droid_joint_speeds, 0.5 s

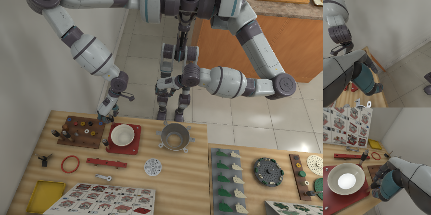R joints -45 128 21 129 43 -67 136, 528 -367 131, -2 0 -100, 70 -71 -2, 26, tips 21 34 153, 34 81 155, 9 81 154. L joints 75 38 -80 133 70 -60 0, 379 -79 198, -1 -3 -100, 3 100 -3, 23, tips 21 -28 153, 22 -88 154, 9 -54 93. Torso joints 545. Base. Camera 995 -63 1113, -50 -2 -87, -10 99 3

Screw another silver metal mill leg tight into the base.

[0.46, -0.12, -0.63, -0.22, -0.87, 1.64, -1.24, 0.78, 0.000, 0.000, 0.000, 0.000, 0.000, 0.000, 0.000, 0.000, 0.000, 0.01, 0.00, 0.00, 0.00, 0.01, 0.00, 0.00, 0.80, 0.000, 0.000, 0.000, 0.000, 0.000, 0.000, 0.000, 0.000, 0.000, -0.002, 0.000, 0.000, 0.000]
